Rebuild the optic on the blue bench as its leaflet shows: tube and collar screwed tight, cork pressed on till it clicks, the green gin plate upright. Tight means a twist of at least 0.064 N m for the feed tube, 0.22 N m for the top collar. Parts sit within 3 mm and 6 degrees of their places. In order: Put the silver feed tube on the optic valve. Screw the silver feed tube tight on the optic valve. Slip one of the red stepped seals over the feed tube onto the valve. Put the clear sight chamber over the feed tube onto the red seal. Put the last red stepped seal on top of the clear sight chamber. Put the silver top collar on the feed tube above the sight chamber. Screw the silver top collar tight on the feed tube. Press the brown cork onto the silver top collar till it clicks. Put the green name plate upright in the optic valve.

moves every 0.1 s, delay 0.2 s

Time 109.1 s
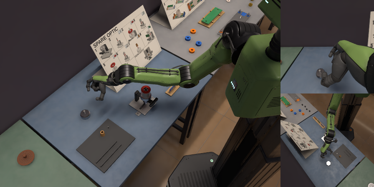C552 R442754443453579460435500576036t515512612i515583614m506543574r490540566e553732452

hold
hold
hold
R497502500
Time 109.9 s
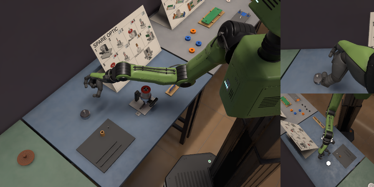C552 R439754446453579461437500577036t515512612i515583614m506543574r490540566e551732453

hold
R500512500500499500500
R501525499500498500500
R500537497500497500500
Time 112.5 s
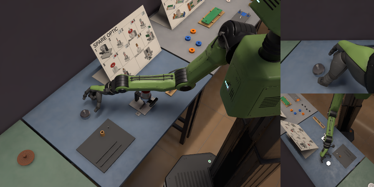C552 R437774443455579458432500573063t516495624i514603624m506543574r490540566e550733448

hold
hold
R496506498500499500500t499512501i500486502
R492512495500498500500i500483502
R489517492500498500500t500512501
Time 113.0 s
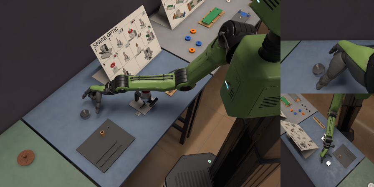C552 R437774443455579458432500573072t515488623i515606623m506543574r490540566e550733448

R488519491500498500500t500505500
R489518491500498500500t500503500i501500500
R491515492500498500500t500505500i500495500m500500499r500500499
R494511494t500503500i500499500m500500501r500500501
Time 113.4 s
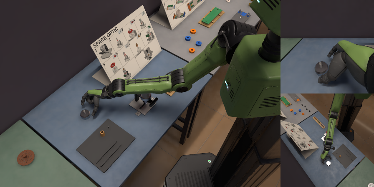C552 R433781440457579457430500571050t515502625i515589625m506543574r490540566e545731445

R497508496500499500500t500504500i500496500m500500499r500501500
R498504499t500501500i500502500m500500501r500500501
hold
Rt500499500
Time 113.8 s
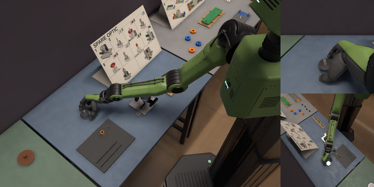C552 R430786437458579456428500570044t515505624i515586625m506543574r490540566e540729442

hold
Rt500504500i500496500
hold
Rt500504500i500495500
Rt500504500i500495500
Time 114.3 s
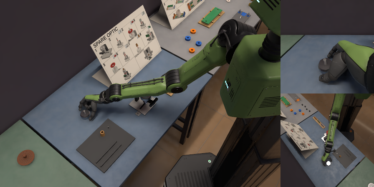C552 R430786437458579456428500570044t515506624i515587626m506543575r490540566e539728442

Rt500504500i500495500
Rt500504500i500495500
Rt500503500i500495500
Rt500503500i500495500
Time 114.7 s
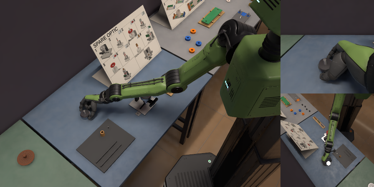C552 R430786437458579456428500570034t515512624i515580626m506543575r490540566e539728442

Rt500504500i500495500
Rt500505499i500494499m500500499r500500499
Rt501512499i501488498m500500497r500500497
Rt501517497i502483496
Ri502484497m500500497r500500497
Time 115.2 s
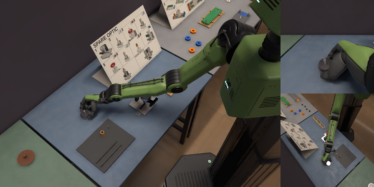C552 R430787437458579456428500570030t515514624i515576625m506543574r490540566e539728442

Rt501519497i502482497m500500497r500500497
Rm500500497r500500497
Rm500500497r500500497
hold
R500498499i502482496m500500497r500501497
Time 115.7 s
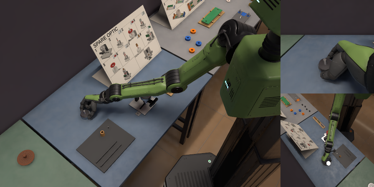C552 R430787437458579456428500570029t515515624i515575626m506544569r490540561e539728442

R501489500
R503479501500501500500m500500497r500501498
R513474503
R525474504500502500500t502519497m500501498r500501499
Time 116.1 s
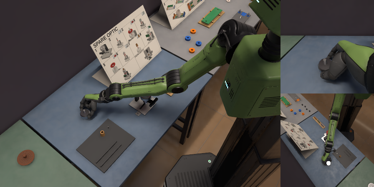C552 R430784437457579456428500570029t515515624i515575626m506544566r490541557e540729442

R538480506
R546486507500502500500
R550499507
R547510507
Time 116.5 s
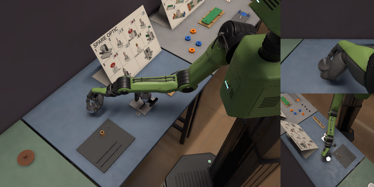C552 R442774440457579458430500572029t515515624i515575626m506545563r490542556e552734447

R535517505500499500500
R522516502
R510511500
hold
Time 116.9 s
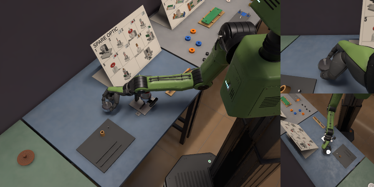C552 R460778443456579457430500572030t515515624i515575626m506545563r490542556e572738454

hold
R502504500500500499500
R502501500e502497500
R502495500e502491500
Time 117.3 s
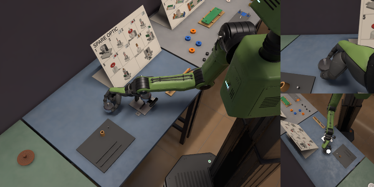C552 R460778443456579457430499571030t515515624i515575626m506545563r490542556e573738454

R502485500e501484500
R501475500e500479501
R500473500e500477501
R499475499e500477500
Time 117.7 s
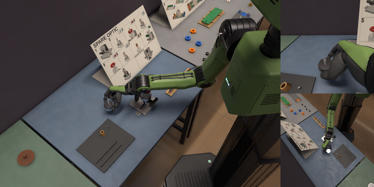C552 R461774443457579457430500571030t515515624i515575626m506545563r490542556e573735454

R499478500e500478500
R500478500e500479500
R500479500e500479500
R501479500e500479500
